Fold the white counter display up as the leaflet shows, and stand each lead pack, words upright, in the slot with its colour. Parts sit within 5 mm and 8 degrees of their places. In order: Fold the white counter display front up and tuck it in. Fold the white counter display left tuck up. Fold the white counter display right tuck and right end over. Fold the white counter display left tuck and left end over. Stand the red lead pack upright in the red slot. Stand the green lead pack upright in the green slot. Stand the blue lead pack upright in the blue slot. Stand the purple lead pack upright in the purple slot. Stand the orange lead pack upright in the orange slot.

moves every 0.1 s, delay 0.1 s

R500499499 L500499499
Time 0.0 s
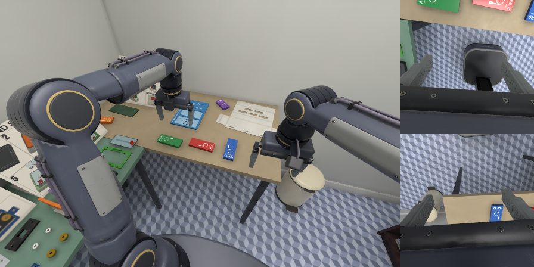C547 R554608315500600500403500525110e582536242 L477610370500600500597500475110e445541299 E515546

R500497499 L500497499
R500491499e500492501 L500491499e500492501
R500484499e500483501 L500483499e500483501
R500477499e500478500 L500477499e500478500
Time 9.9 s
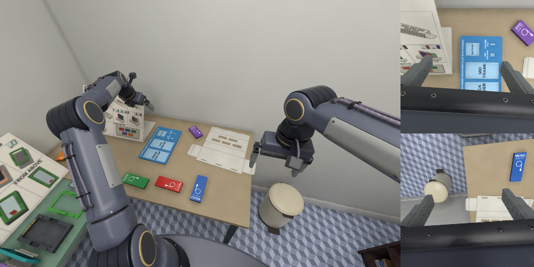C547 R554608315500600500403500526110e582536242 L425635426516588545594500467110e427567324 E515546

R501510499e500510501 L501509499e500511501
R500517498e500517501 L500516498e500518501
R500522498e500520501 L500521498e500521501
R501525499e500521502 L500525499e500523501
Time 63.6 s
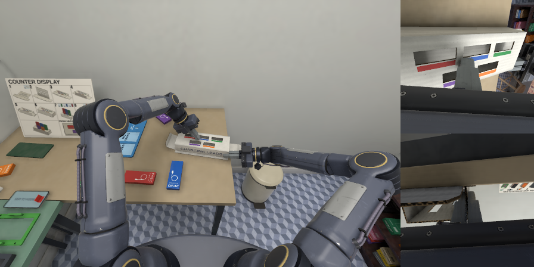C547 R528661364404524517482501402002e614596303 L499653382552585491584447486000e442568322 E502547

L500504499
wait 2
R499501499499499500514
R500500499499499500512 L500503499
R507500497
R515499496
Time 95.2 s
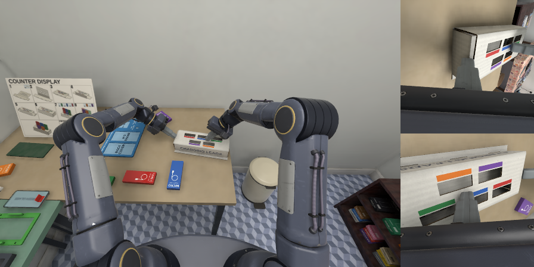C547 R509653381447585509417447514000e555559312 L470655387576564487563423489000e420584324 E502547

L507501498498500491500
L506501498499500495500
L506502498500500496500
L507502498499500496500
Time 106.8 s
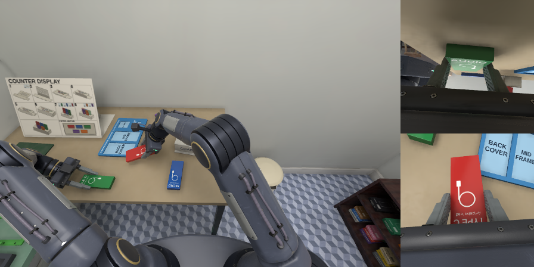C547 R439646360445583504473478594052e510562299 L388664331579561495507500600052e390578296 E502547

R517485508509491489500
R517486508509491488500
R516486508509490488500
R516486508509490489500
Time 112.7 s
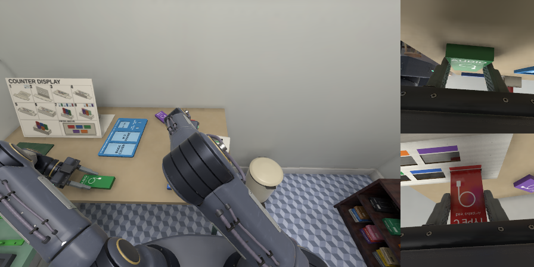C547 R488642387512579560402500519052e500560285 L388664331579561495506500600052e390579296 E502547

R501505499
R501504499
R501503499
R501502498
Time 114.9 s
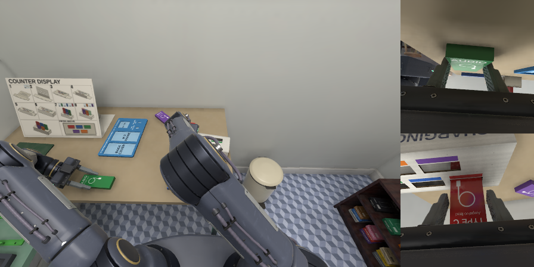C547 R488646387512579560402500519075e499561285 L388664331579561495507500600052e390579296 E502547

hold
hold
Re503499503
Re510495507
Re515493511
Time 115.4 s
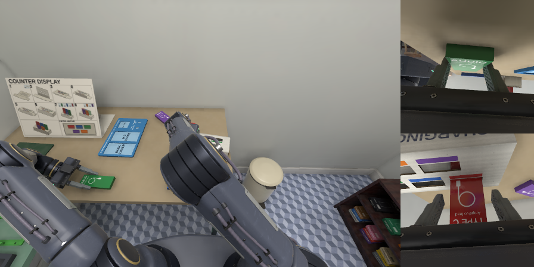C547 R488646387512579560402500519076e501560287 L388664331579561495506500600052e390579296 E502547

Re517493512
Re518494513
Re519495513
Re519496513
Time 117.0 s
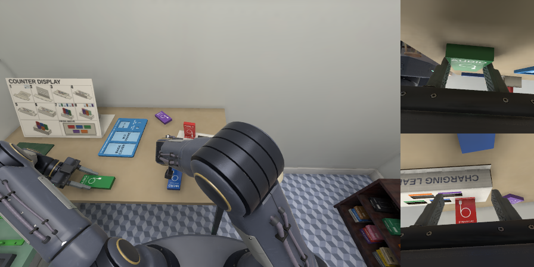C547 R481646356508577564401499513076e510546272 L388664331579561495507500600052e390579297 E502547

R490512459502497499500
R490512457502497500500
R491511458501497500500e488503470
R491512457501497500500e490504472
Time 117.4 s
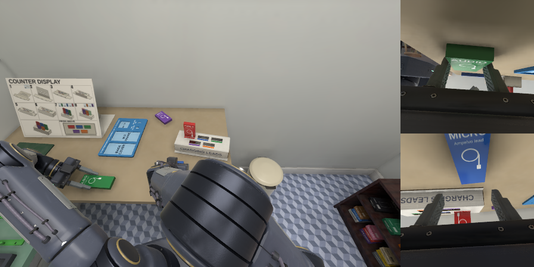C547 R476651338505575566400499508076e504547258 L388664331579561495506500600052e390579297 E502547

R493510466501498500500e493504479
R497505483e497502492
Re499501500
R501500499
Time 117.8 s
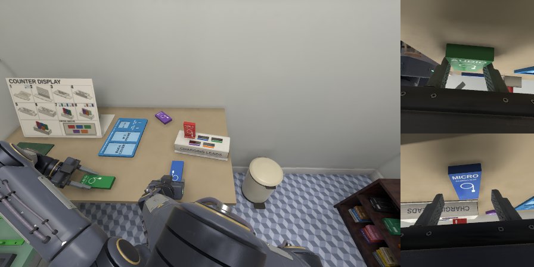C547 R473655327503574567400499506076e502548252 L388664331579561495506500600052e390579297 E502547

hold
R500502499
R501508499e493505503
R501513499e490508504
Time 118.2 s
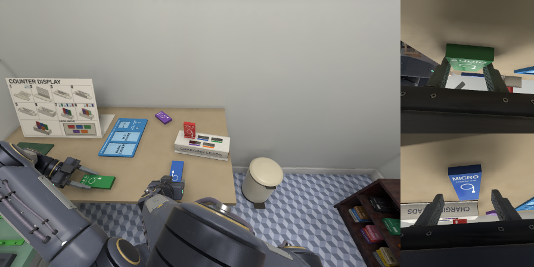C547 R473656327503574567400500505076e501549252 L388664331579562495506500600052e390579297 E502547

R501515499500499499500e488510502
R501514500
R501514499
R501512499
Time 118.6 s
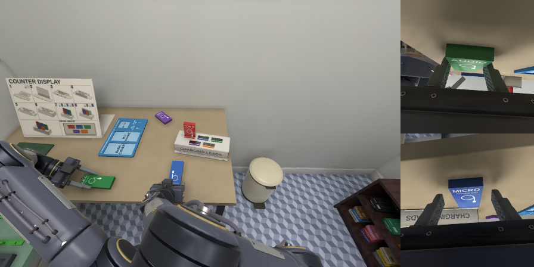C547 R473662327504574567400501505076e495554252 L388664331579561495506500600052e390579297 E502547

hold
hold
hold
hold
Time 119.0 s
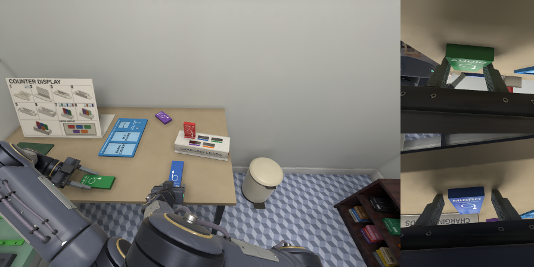C547 R473665327504574567400500505076e494555252 L388664331579561495507500600052e390579297 E502547

R501500499500500500493
hold
R501499499
hold
R501499499500500500493
hold
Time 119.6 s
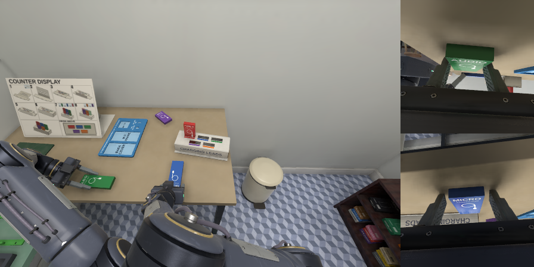C547 R473665327504574567400501505064e494555252 L388664331579561495507500600052e390579297 E502547

R501500499500500500493
hold
R501499499500500500493
hold
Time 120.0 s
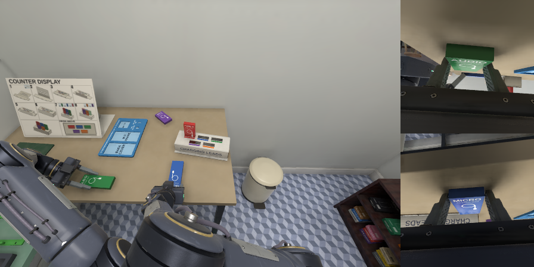C547 R473665327504574567400501505053e494555252 L388664331579561495507500600052e390579297 E502547

R501499500501500500493
hold
R501499499500500501493
R501499499500500501504
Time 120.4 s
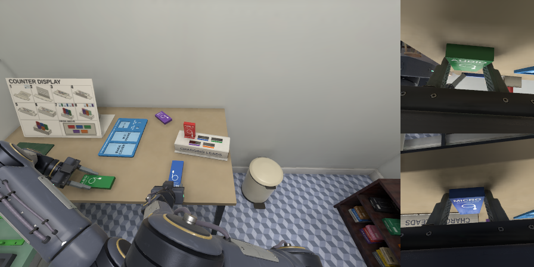C547 R474665327503574567400500505052e494555251 L388664331579561495506500600052e390579297 E502547

R501500499500500500500
hold
hold
hold
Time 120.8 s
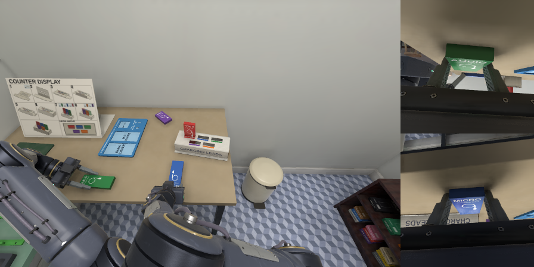C547 R474665327504574567400501505052e494555251 L388664331579561495506500600052e390579297 E502547

hold
R501482499
R501467499500499499500
R505469499500495495500
R508481500500490491500
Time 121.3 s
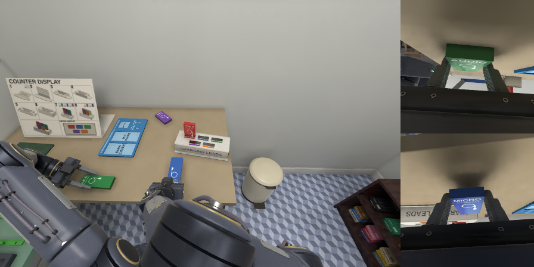C547 R474655327504574567400503501052e503548254 L388664331579562495506500600052e390579297 E502547

R509485500500488488500
R509486500500488488500
R509486501501488488500
R508487501501488488500
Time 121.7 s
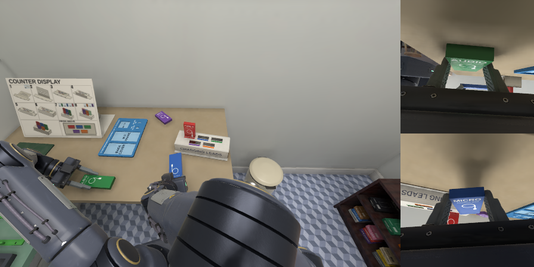C547 R478649327504574568404522483052e510543256 L388664331579561495507500600052e390579297 E502547

R508488501500488488500
R509488502500488488500
R508487502500488488500
R508487502500488488500
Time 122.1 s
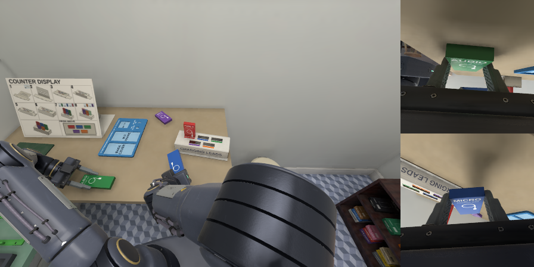C547 R481644328505573568414539465052e517540258 L388664331579561495507500600052e390579297 E502547

R508487502499488488500
R508487503500488488500
R508488504500489488500
R508489504500489488500
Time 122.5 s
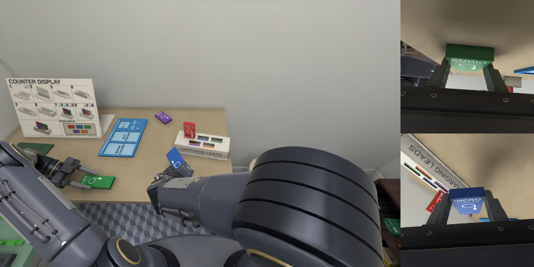C547 R484638330506572569431553451052e524537261 L388664331579561495507500600052e390579297 E502547

R508489504499488488500
R508489504499488487500
R508489505500488488500
R507490506500488488500
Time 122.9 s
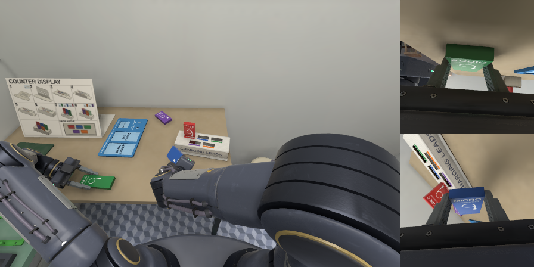C547 R487634332507572569452563439052e530535262 L388664331579561495507500600052e390579297 E502547

R507491506500489488500
R507490507500488488500
R507490507499488488500
R508491507499488487500
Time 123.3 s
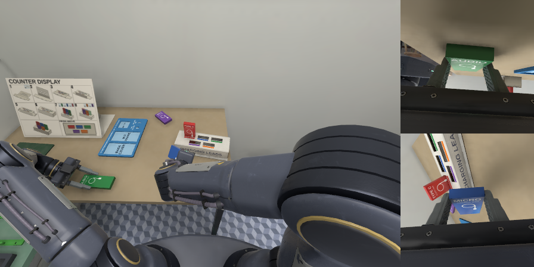C547 R490630336508571570477569432052e534535264 L388664331579561495506500600052e390579297 E502547

R507491507500488487500
R507491508500488488500
R507492509499489488500
R507493509499489488500
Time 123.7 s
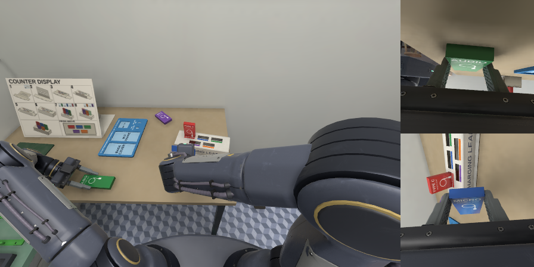C547 R493627339509571570503570429052e538534266 L388664331579561495506500600052e390579297 E502547

R507493509499488487500
R507493510499488487500
R507494511499488488500
R506494511499489488500
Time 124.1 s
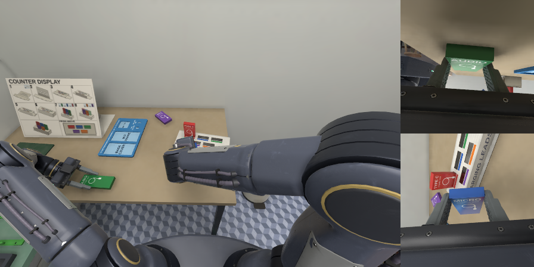C547 R495624344510570571529566431052e541534268 L388664331579561495507500600052e390579297 E502547

R506494511499489487500
R506495511499488487500
R507495513499488488500
R506495513499488488500
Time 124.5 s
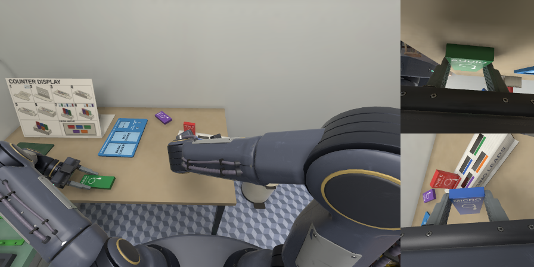C547 R498622350511570571553556437052e542535271 L388664331579561495506500600052e390579297 E502547

R506496513499489487500
R505496513499489487500
R505496515499488488500
R506497515499488488500
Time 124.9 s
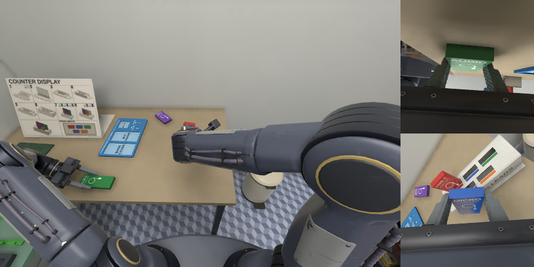C547 R500621356512569572573543447052e543535274 L388664331579561495506500600052e390579297 E502547

R506498515499489487500
R505498515499489487500
R505498516499488487500
R505498517498488487500
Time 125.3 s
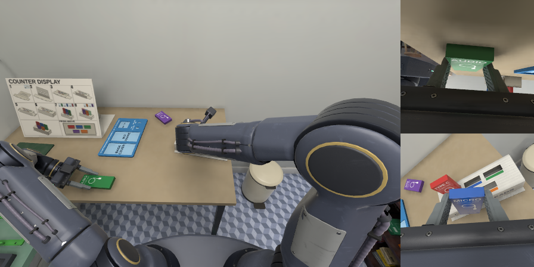C547 R502620364513568572588525460052e543537277 L388664331579561495506500600052e390579297 E502547

R505498518498489488500
R505499518499489488500
R504500518499489487500
R503500519499490488500
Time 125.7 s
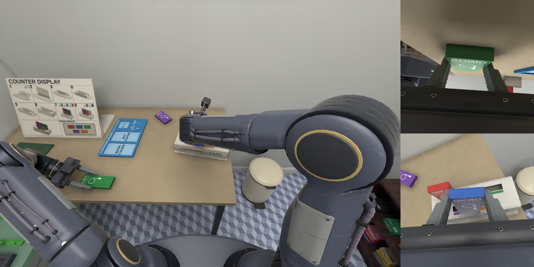C547 R503620372514567573597506476052e542539282 L388664331579562495507500600052e390579297 E502547

R504501519499494493500
R504500520
R503500520
R503501520
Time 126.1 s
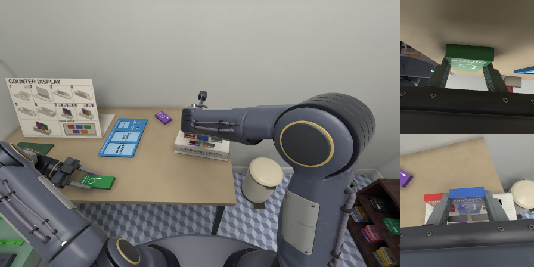C547 R504621381514567573598500481052e541541288 L388664331579561495506500600052e390579297 E502547

R502501512
hold
hold
hold
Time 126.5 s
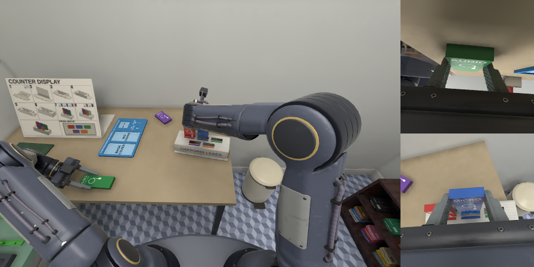C547 R505621385514567573598500481052e541542290 L388664331579561495506500600052e390579296 E502547

hold
R501500498500499499500
R501501497
R500502498
R500504499
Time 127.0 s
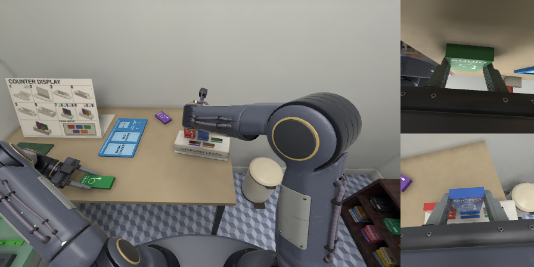C547 R505622384514567573598499482052e540543290 L388664331579561495507500600052e390579296 E502547

R501505499
R501505499
R500504499
R501505499
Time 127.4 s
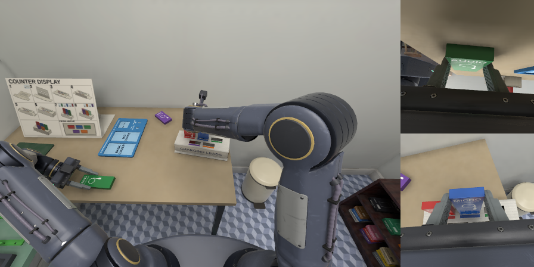C547 R504624384514567573598499482052e539543290 L388664331579561495507500600052e390579297 E502547

R501499499
hold
hold
hold
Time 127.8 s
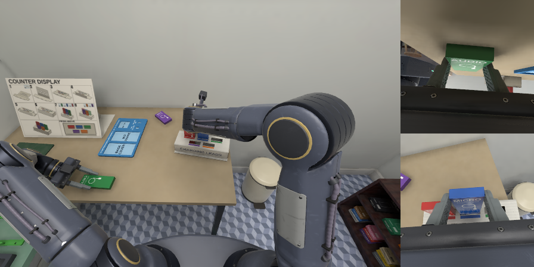C547 R504624384514567573598499482052e539543291 L388664331579561495506500600052e390579297 E502547

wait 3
R501499498
R502499498
R502500498
hold
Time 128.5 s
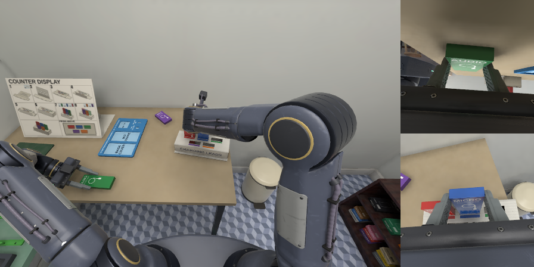C547 R505624384514567573598499482052e540543290 L388664331579561495506500600052e390579296 E502547

R501501499
R501502499
R501503499
R501503499
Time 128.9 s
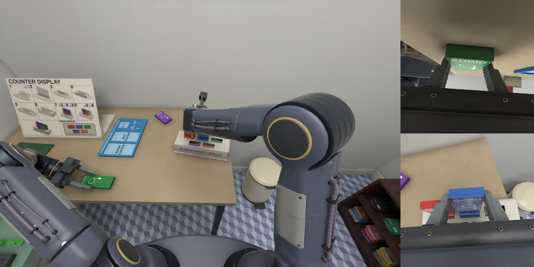C547 R505625384514567573598499482052e539543291 L388664331579561495506500600052e390579296 E502547

R501504499
R501505499
R501505499
R501505499
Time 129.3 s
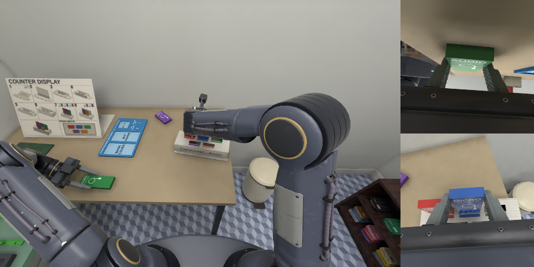C547 R505627384514567573598499482052e538544291 L388664331579561495506500600052e390579296 E502547

R501505499
R501504499
R501504499
R501505499
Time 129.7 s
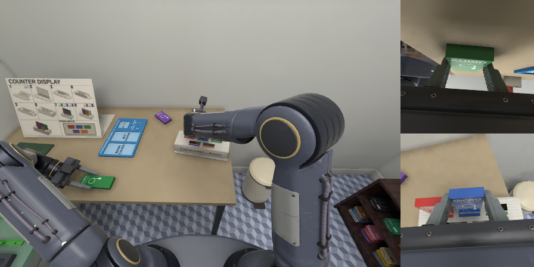C547 R505630384514567573598499482052e537544292 L388664331579561495506500600052e390579296 E502547

R501505499
R501505499
R501505499
R500505499
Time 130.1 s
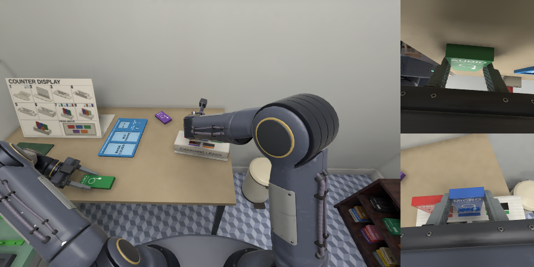C547 R505632384514567573598499482052e536545293 L388664331579561495506500600052e390579296 E502547

R500504499
R501504499
R502504499
R502503499
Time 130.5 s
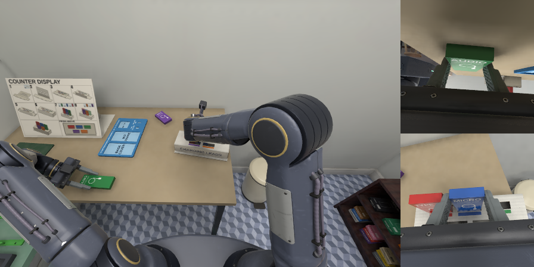C547 R505635384514567573598499482052e535546294 L388664331579561495506500600052e390579296 E502547

R501502499
R501502498
R501502498
R501502499
